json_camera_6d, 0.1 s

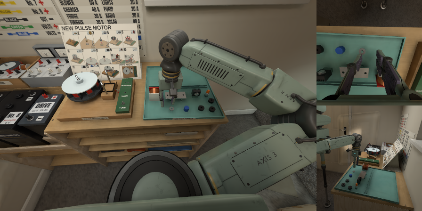R 43 -21 518, -1 62 78, -100 5 -5, 38. Base. Head -3 52. Camera 468, 0 -62 -78
{"arm": {"position": [0.043, -0.021, 0.518], "rotation": [0.073, 0.782, -0.619, -0.997, 0.052, -0.052], "gripper": 0.038}, "base": [0.000, 0.000, 0.000], "head": [-0.057, 0.901]}

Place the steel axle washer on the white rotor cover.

{"arm": {"position": [0.059, -0.014, 0.524], "rotation": [0.073, 0.782, -0.619, -0.997, 0.057, -0.045], "gripper": 0.038}, "base": [0.000, 0.000, 0.000], "head": [-0.055, 0.899]}
